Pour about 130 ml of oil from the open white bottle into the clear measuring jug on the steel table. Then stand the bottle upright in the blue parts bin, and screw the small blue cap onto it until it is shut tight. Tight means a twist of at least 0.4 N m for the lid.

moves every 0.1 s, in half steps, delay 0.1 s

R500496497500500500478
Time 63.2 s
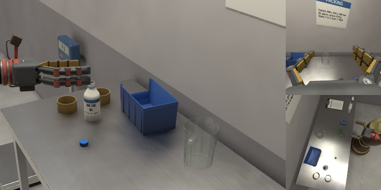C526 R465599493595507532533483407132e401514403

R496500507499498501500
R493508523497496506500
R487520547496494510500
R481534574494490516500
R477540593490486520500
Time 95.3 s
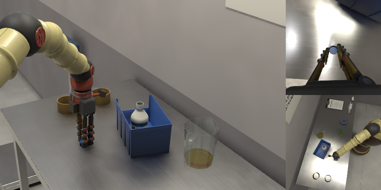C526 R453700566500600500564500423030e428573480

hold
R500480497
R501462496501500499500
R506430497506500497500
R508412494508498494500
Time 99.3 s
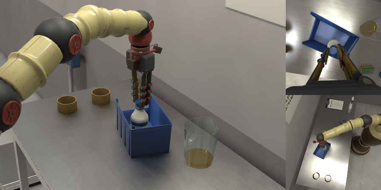C526 R504659568500600501570500429030e451577475

R497506492
R495508490
hold
hold
hold
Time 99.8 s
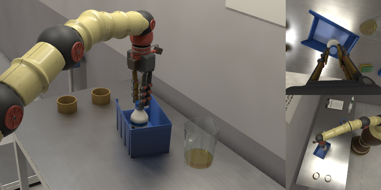C526 R504659568500600500570500429030e452579475

R498508493499518501500
R498510493500552500500
R497510492500578500500
R495510493499588499500
R497512494499588501500
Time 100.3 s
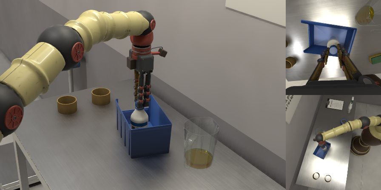C526 R504659568500600501530500405030e452579475

R497512494499588501500
R497512494500588500500
R497512494500590500500
R497512494500590500500
R497512494500588500500
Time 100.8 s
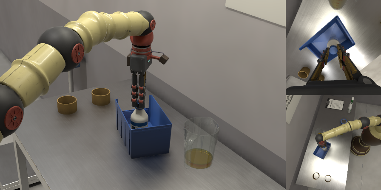C526 R504659568500600500454500411030e452580476

R497514494500588500500
R497512494500590500500
R497512494500590500500
R497512494500588500500
R497512494500588500500
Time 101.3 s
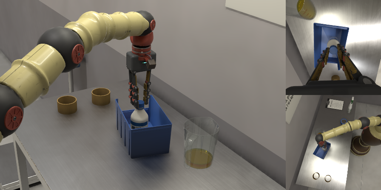C526 R503659568500600500404500471030e452580476

R497512494500590500500
R498512496500590500500
R498512496500588500500
R498512496500588500500
R498512493500590500500
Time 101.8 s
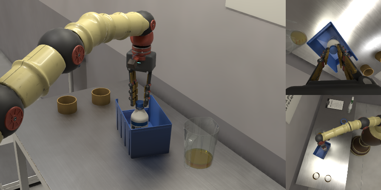C526 R503659568500600500416500554030e452581476

R498512493501590499500
R498512493501588499500
R498512496499588499500
R498512496499590499500
R500512494500590500500
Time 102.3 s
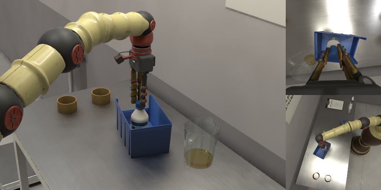C526 R503660568500600500472500596030e452581476

R498512493500588500500
R498510493500570500500
R498510493499536499500
hold
hold
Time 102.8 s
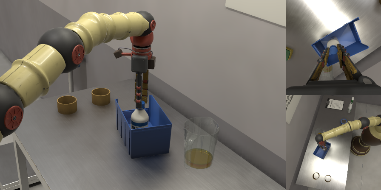C526 R503660568500600500519500598030e452581476

hold
R498492493500500500500
R497488492
R490488491
R480490490
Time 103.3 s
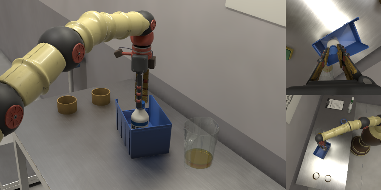C526 R503659568500600500519500598030e452579475

R475490488
R478494488
R487500491
R493504493
R497502494
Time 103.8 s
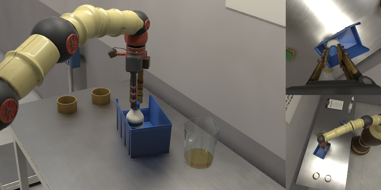C526 R499660566500600500519500598030e449574474

hold
hold
hold
hold
R498500496
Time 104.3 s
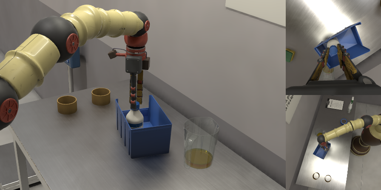C526 R499660566500600500519500598030e449573474

R498506496
R495512493
R492518490497502503500
R491524489496502504500
R490528488493500505500
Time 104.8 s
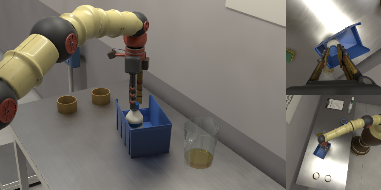C526 R498660566500600500519500598030e449574474

R487534485492500506500
R484540482490500508500
R482546481489500509500
R482552481488498510500
R481556480488516510500
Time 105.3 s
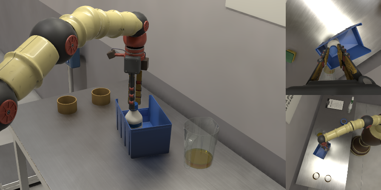C526 R497660565499600499519501598030e449575475

R482560481488550508500
R485562481487576502500
R486562482487584502500
R485562484487586502500
R487562485487586502500
